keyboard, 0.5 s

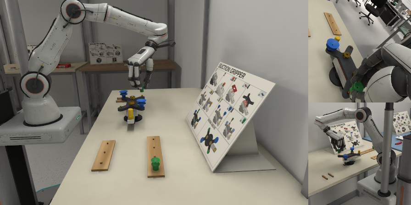R -67 261 1057, -3 100 -3, -74 -4 -67, 12, tips 22 48 176, 34 81 178, 9 83 178, -14 60 80, -31 59 72. Base. Camera 1253, -1 31 95, 100 2 0

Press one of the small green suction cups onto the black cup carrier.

> f16 s1 x12 thumb 1 2 0 index 0 -1 0
